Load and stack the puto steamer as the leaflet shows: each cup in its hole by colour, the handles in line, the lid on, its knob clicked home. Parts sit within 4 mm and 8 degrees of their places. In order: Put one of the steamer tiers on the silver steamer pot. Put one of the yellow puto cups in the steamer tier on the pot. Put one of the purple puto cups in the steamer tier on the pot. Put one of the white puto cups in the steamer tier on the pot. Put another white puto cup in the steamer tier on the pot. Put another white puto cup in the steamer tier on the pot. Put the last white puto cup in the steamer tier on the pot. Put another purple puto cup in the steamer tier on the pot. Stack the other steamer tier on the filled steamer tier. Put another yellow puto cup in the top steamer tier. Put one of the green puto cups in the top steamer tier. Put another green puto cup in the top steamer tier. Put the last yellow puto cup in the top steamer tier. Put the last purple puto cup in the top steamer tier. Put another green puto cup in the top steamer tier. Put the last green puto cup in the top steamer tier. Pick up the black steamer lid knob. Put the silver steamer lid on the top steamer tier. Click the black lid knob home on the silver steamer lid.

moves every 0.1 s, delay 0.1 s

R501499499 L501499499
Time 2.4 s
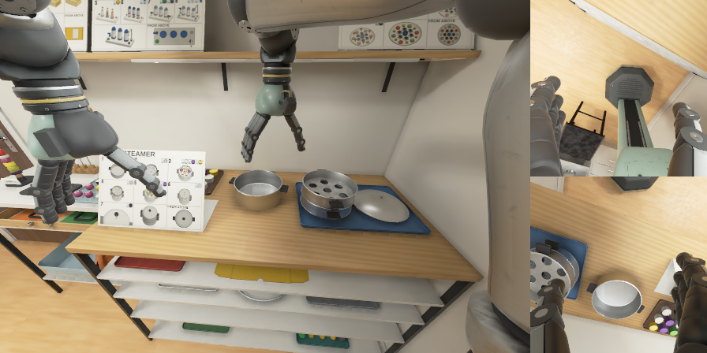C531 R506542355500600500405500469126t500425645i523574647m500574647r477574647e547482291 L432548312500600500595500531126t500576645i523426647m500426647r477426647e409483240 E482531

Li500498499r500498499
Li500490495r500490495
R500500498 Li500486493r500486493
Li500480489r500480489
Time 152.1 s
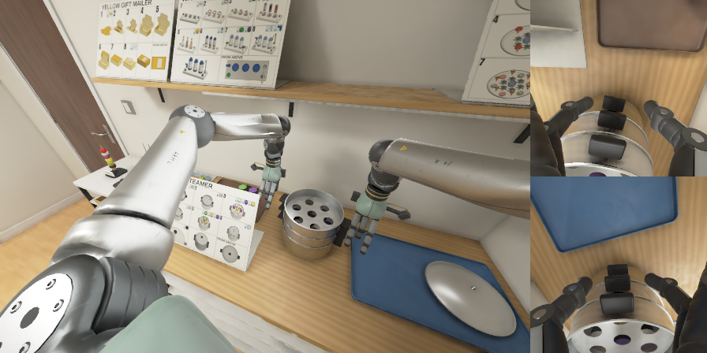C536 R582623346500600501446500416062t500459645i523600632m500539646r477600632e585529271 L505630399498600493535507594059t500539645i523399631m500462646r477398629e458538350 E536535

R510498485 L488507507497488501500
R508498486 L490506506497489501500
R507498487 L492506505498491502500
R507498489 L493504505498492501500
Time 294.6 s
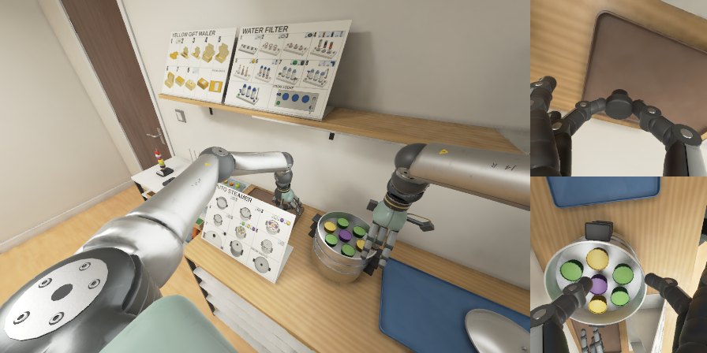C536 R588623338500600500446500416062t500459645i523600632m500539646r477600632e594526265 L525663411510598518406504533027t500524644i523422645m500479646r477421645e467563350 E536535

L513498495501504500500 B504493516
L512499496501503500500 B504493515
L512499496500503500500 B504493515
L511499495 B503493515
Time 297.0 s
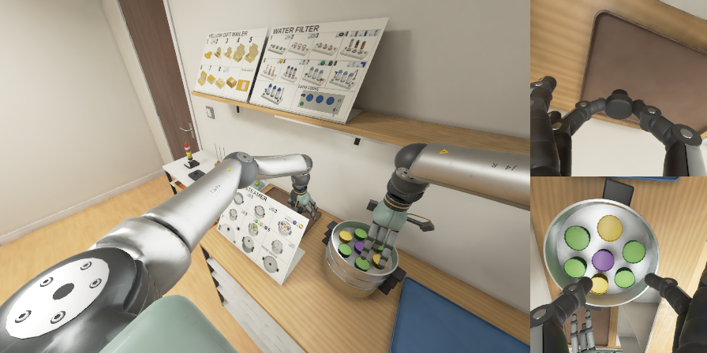C536 R587623338500600500447500415062t500459645i523600632m500539646r477600632e594526265 L541663407513598516411504545027t500524644i523422645m500479646r477421645e480565347 E535535

E433508
E400511
E377514
E368514
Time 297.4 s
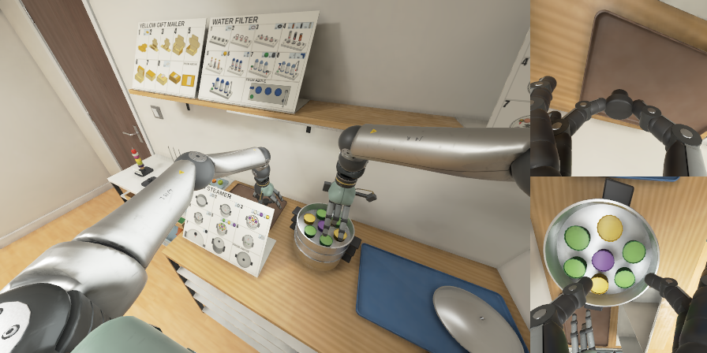C538 R542622363499600500480500402062t500459645i523600632m500539646r477600632e574525297 L474662411506598520401504510027t500524644i523422645m500479646r477421645e439564333 E514538

E374514
E393512
E426508
hold
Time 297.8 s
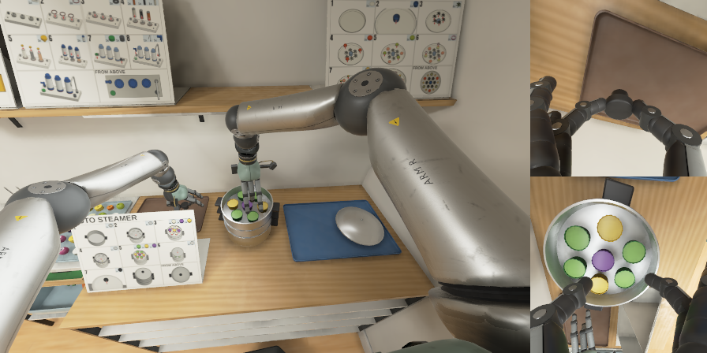C541 R471621367499600500531500405062t500459645i523600632m500539646r477600632e531523326 L388661376495598520408504460027t500524644i523422645m500479646r477421645e396563290 E485541

hold
hold
hold
hold
hold
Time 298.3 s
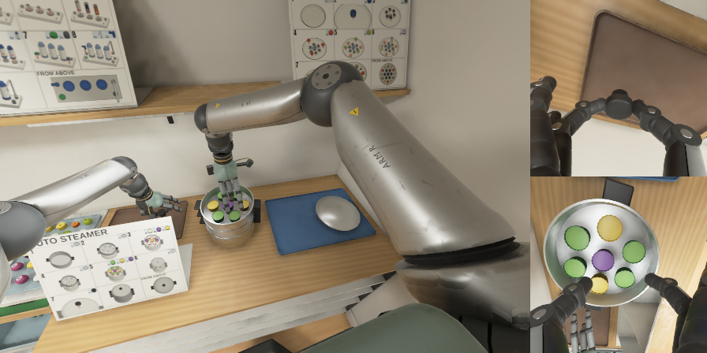C541 R466621366499600500534500406062t500459645i523600632m500539646r477600632e528523327 L384661372495598520410504457027t500524644i523422645m500479646r477421645e394563287 E483541

hold
R508500500t500503500i500503497m500497501r500503497
R516501501t500507500m500493501
R523502503500501500500t500510500m500490500
R528502504t500512500m500488500
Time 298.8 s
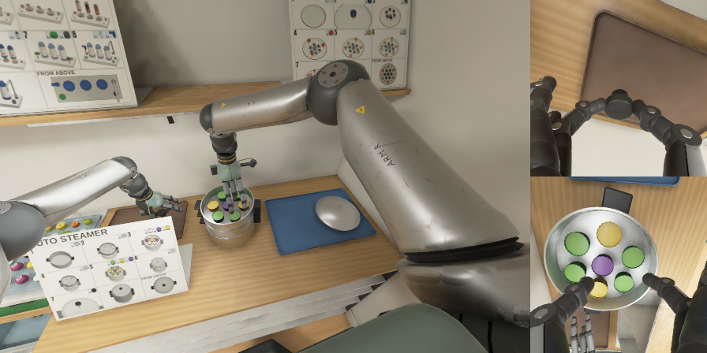C541 R471621367499600500534500406051t500464645i523599632m500533647r477599632e533523328 L384661372495598520410504457027t500524644i523422645m500479646r477421645e394563287 E483541

R532502505500501500500t500512500m500488500
R536503505t500504499i500503497m500494499r500503497
R541504506500501500500t500511497i500501499m500484495r500501499
R545505508500502500500t500503500i500504497m500498500r500504497e535508507
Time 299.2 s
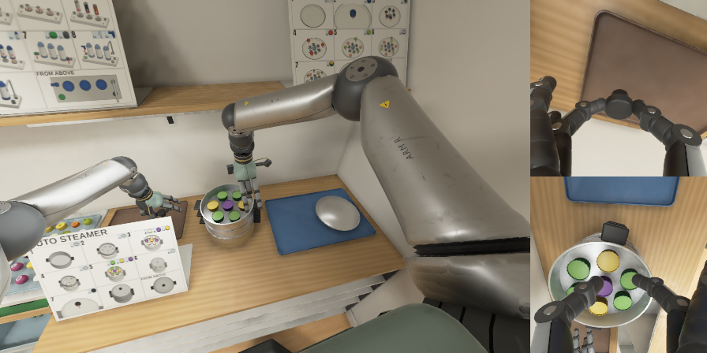C541 R489623370499600500532501405024t500476644i523598633m500518645r477598633e546522330 L383661372495598520410504457027t500524644i523422645m500479645r477421645e394563287 E483541

R548506509t500504499m500495499
R549507508500501500500t500510497i500501499m500487496r500501499e537511504
R549508508500502500500t500500501i500502498m500503501r500502498e536514503
R549510508m500507502
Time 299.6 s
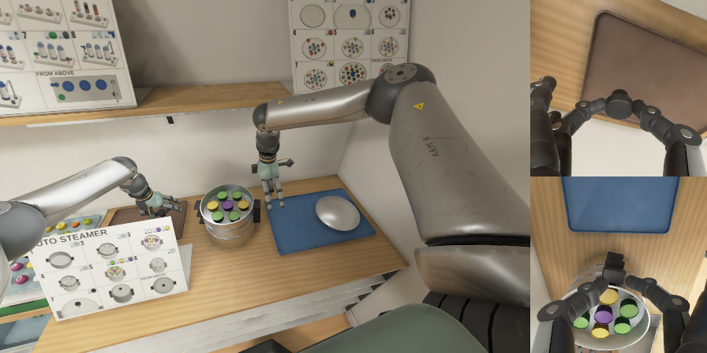C541 R507626374499600500530500405012t500481643i523601631m500511643r477601631e564526332 L383661372495598520410504457027t500524644i523422645m500479645r477421645e393563287 E483541

R547511508500501499500
R546512509500502499500e527513499
R546514509500502500500e528518499
R547517510t500499500
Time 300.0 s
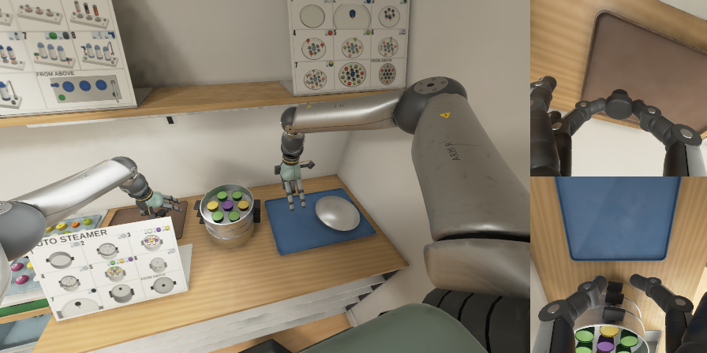C541 R527632378499600500528500404026t500478645i523602629m500521646r477602629e578532331 L383661372495598520410504457027t500524644i523422645m500479645r477421645e394563287 E483541

R547519510500501500500e523518497
R545518509501502500500e521520497
R546518509501502499500e519518496
R547517508e518518495
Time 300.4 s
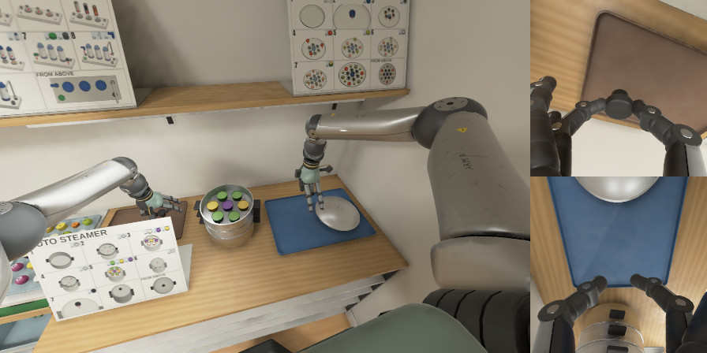C541 R550642384500600500526500403027t500477645i523603629m500521646r477602629e589539328 L383661372495598520410504457027t500524644i523422645m500479646r477421645e393563287 E483541

R546517508500502500500e517519495
R545517508
R545517508
R544516509501502500500e507517498
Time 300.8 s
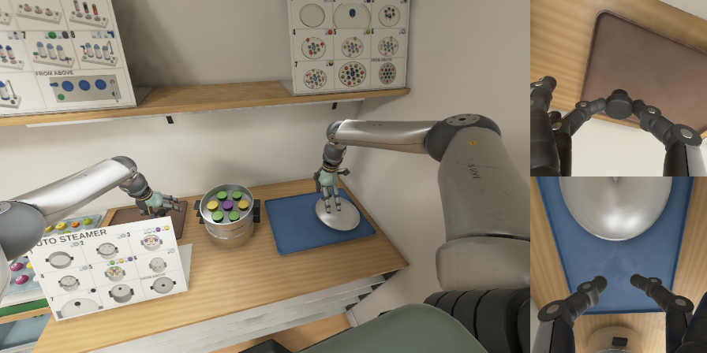C541 R567648387499600500524500403027t500477645i523603629m500521646r477602629e597545326 L383660372495598520410504457027t500524644i523422645m500479645r477421645e393563287 E483541

R543516509e506518498
R542517507e501516500
R536519506500501499500e497519502
R530521505500502499500e492520504
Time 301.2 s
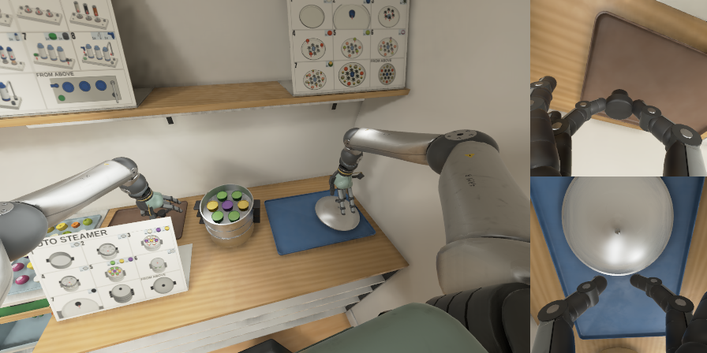C541 R585657392499600500522500402027t500477645i523603629m500521646r477602629e599553325 L383661372495598520410504457027t500524644i523422645m500479645r477421645e393563287 E483541

R521524503
R512522503
R506522500
R503519498
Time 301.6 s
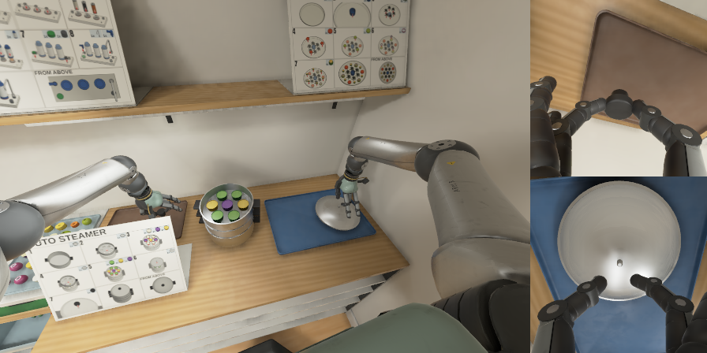C541 R592667393500600499521500402027t500477645i523603629m500521646r477602629e596560326 L383660372495598520410504457027t500524644i523422645m500479645r477421645e393563286 E483541

R500514498501500500500
R500509498
R499504499
hold
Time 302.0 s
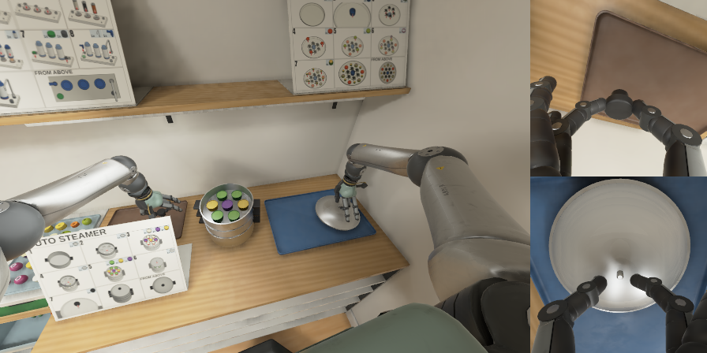C541 R592672393499600500521500402027t500477645i523603629m500521646r477602629e595563327 L383660372495598520410504457027t500524644i523422645m500479645r477421645e393563286 E483541

hold
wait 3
R498498497
R497497497
hold
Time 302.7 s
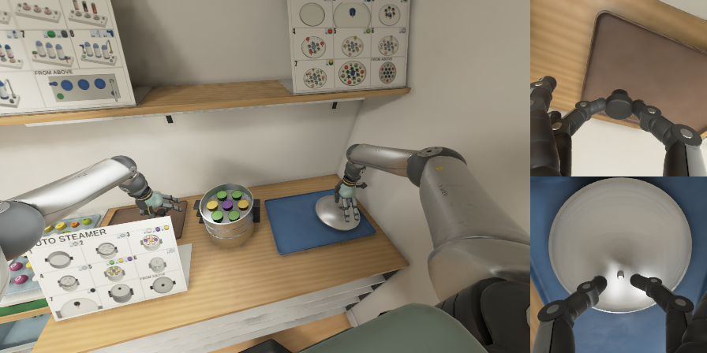C541 R592672393500600500521500402027t500477645i523603629m500521646r477602629e595562326 L383660372495598520410504457027t500524644i523422645m500479645r477421645e393563286 E483541

hold
hold
R501500498
R502501497
R502502497
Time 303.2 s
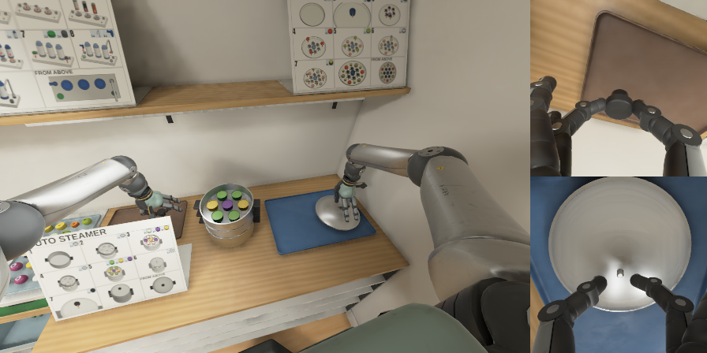C541 R592672393500600500521500402027t500477645i523603629m500521646r477602629e596563326 L383660372495598520410504457027t500524644i523422645m500479645r477421645e393563287 E483541

R501502497
R500502498
R500501498
R499501498
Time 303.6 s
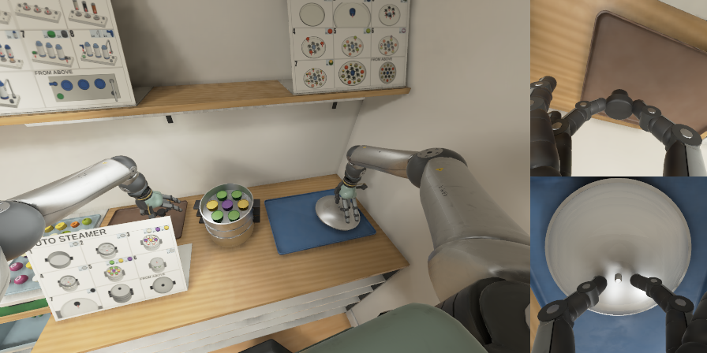C541 R593673393500600500521500402027t500477645i523603629m500521646r477602629e595564326 L383660372495598520410504457027t500524644i523422645m500479645r477421645e393563287 E483541

hold
hold
Rt500504500m500497500
R500500499t500505500m500496500
Rt500505500
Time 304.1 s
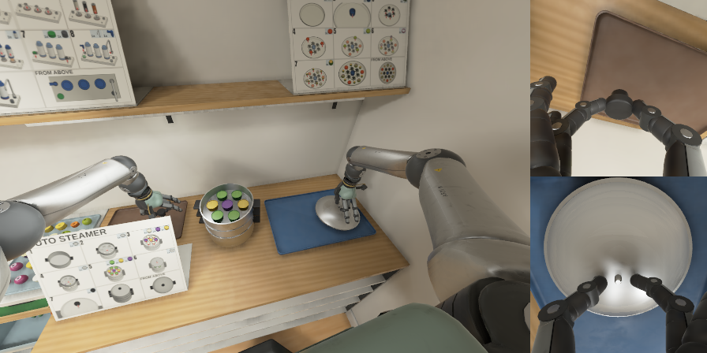C541 R593674393499600500521500402025t500479645i523603629m500522647r477602629e595564327 L383660372495598520410504457027t500524644i523422645m500479645r477421645e393563287 E483541

Rt500505500m500501500
Rt500505500m500501500
Rt500506500
Rt500506500m500499500
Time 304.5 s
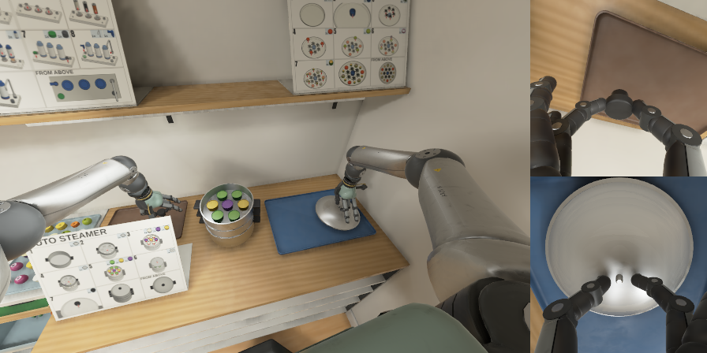C541 R593674393499600501521501402023t500482645i523603629m500523647r477602629e595564327 L383660372495598520410504457027t500524644i523422645m500479645r477421645e393563287 E483541

Rt500506500m500499500
R500501496t500507499
Rt500505498m500493498
Rt500506497i500497503m500491497r500497503
Rt500503498
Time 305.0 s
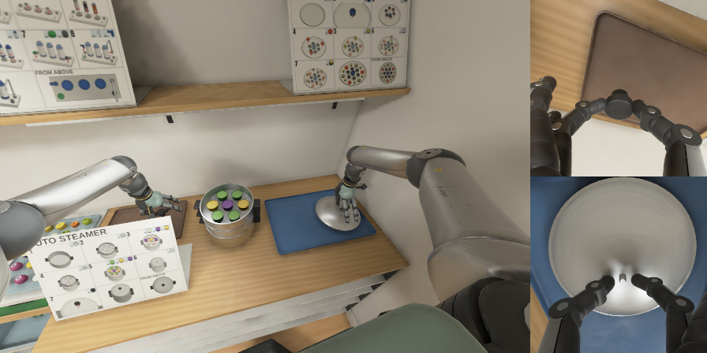C541 R593674393499600501521501402013t500488645i523602629m500519646r477602629e595564326 L383660372495598520410504457027t500524644i523422645m500479645r477421645e393563287 E483541

R500499497t500498500i500499501m500497500r500499501
R500498497t500493501i500501499m500500501r500501499
R500497497t500492500i500502498r500502498
R500497498t500492501m500501501
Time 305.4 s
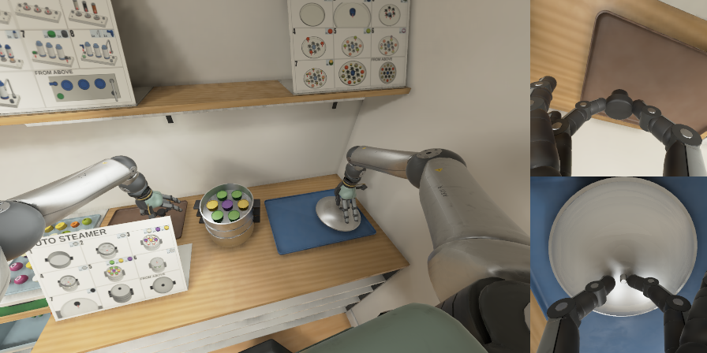C541 R593674393500600500521500402015t500485645i523600631m500518646r477600631e596563326 L383660372495598520410504457027t500524644i523422645m500479645r477421645e393563287 E483541

Rt500496500i500503497r500503497
hold
hold
R500498496
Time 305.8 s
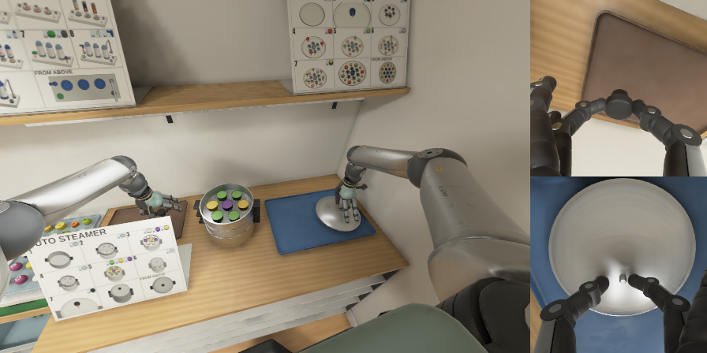C541 R593673393500600500521500402021t500480645i523601631m500519647r477600631e596563326 L383660372495598520410504457027t500524644i523422645m500479645r477421645e393563286 E483541

R500499495
R500499495
R499499496
hold
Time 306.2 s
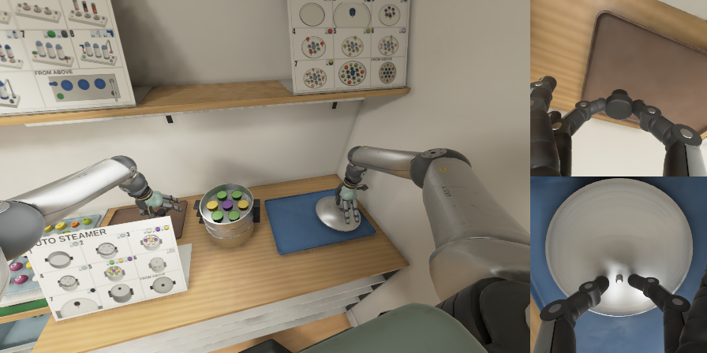C541 R593673391500600500521500402022t500480645i523601631m500519647r477600631e597563326 L383660372495598520410504457027t500524644i523422645m500479645r477421645e393563287 E483541

hold
R499497498
R499495498
R500493498
R500493498
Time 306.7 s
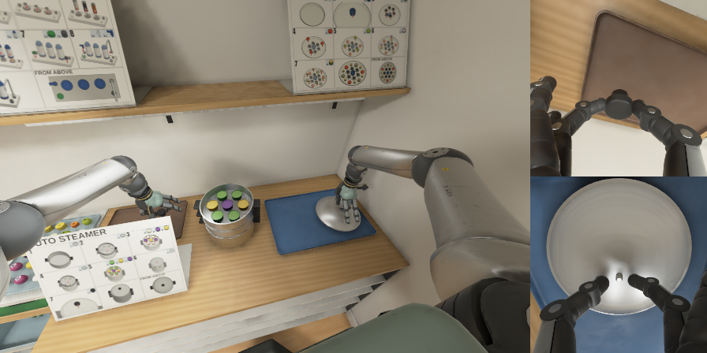C541 R593672391500600500521500402022t500480645i523601631m500519647r477600631e598562325 L383660372495598520410504457027t500524644i523422645m500479645r477421645e393563286 E483541

hold
R499497498
hold
hold
hold
